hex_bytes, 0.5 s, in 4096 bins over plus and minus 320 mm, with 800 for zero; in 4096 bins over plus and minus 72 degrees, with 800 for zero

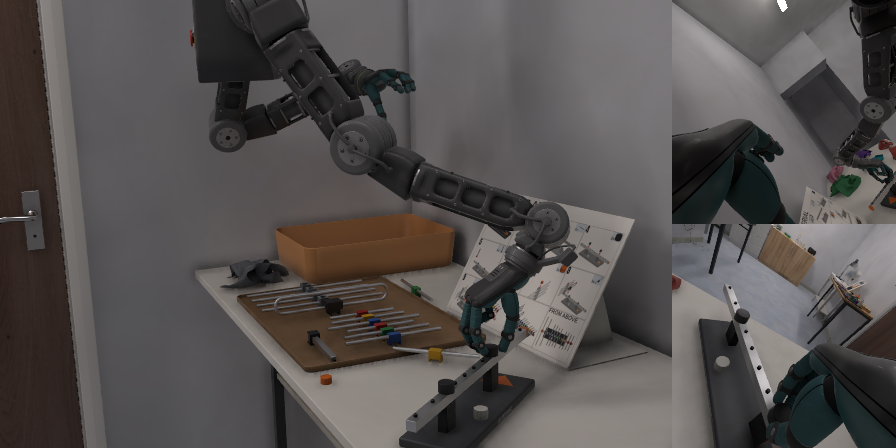R 241 483 1323, -1 100 -1, -98 -1 -19, 21, tips 17 28 124, 24 63 125, 7 65 126, -10 43 56. L 130 120 1973, 34 71 -62, -34 70 62, 96, tips 15 12 123, 21 -106 124, 4 -106 125, -13 -107 122. Base. Camera 579, -1 20 98, 100 4 0

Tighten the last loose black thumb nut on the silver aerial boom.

7F77F47EC80080F2039F27FB7E180080483780180182C7F98007F0834800800800800800800000800800800800800800800800800800800800800800800
